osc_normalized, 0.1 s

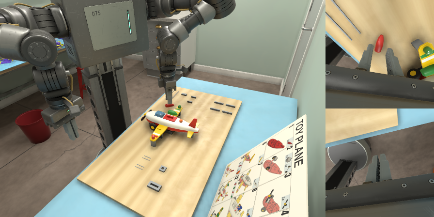R 403 -326 931, 0 0 -100, 39 -92 0, 3. L 341 122 851, 0 0 -100, 90 -43 0, 28. Camera 986 -390 1364, -67 49 -56, 62 79 -4

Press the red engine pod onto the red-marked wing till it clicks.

[0.000, 0.000, 0.000, 0.000, 0.000, 0.000, 0.88, -0.001, -0.001, -0.020, 0.006, 0.003, -0.027, 0.49]
